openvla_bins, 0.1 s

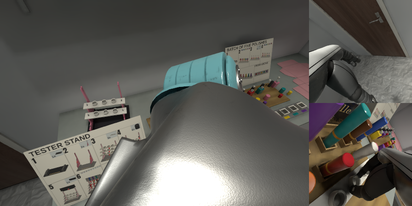R 306 116 845, 14 75 64, 76 -50 42, 10, tips 16 29 124, 16 64 125, 7 44 68. L -475 252 44, 0 65 76, 95 25 -21, 96, tips 15 12 123, 21 -106 124, 4 -106 125. Base. Head -71 50. Camera 749, 0 -65 -76

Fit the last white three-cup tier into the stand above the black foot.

128 128 127 128 128 128 0 128 128 128 128 128 128 128 128 127 128 128 128 128 128 128 255 128 128 128 128 128 128 128 128 128 128 128 128 128 128
